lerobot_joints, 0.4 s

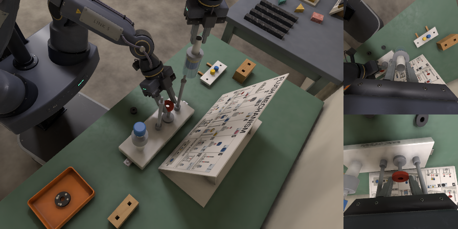R joints -67 63 -45 80 -3 37 51, 557 98 114, 55 -9 -83, 15 99 0, 41. L joints -5 32 2 55 -21 95 -43, 551 261 279, 0 0 -100, 74 67 0, 25. Torso joints 405. Base. Camera 714 -297 758, -17 49 -86, 86 50 11
{"right_j1.pos": -67.3, "right_j2.pos": 63.3, "right_j3.pos": -44.5, "right_j4.pos": 80.0, "right_j5.pos": -3.0, "right_j6.pos": 36.8, "right_j7.pos": 51.5, "right_grip.pos": 37, "left_j1.pos": -4.6, "left_j2.pos": 32.2, "left_j3.pos": 1.8, "left_j4.pos": 55.3, "left_j5.pos": -21.1, "left_j6.pos": 94.6, "left_j7.pos": -43.2, "left_grip.pos": 23, "t1.pos": 404.9, "forward.pos": 0.0, "left.pos": 0.0, "turn_left.pos": 0.0}

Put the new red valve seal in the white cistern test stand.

{"right_j1.pos": -65.8, "right_j2.pos": 63.9, "right_j3.pos": -44.2, "right_j4.pos": 78.5, "right_j5.pos": -3.1, "right_j6.pos": 36.7, "right_j7.pos": 50.8, "right_grip.pos": 32, "left_j1.pos": -4.6, "left_j2.pos": 32.1, "left_j3.pos": 1.8, "left_j4.pos": 55.3, "left_j5.pos": -21.0, "left_j6.pos": 94.6, "left_j7.pos": -43.2, "left_grip.pos": 15, "t1.pos": 405.0, "forward.pos": 0.0, "left.pos": 0.0, "turn_left.pos": 0.0}
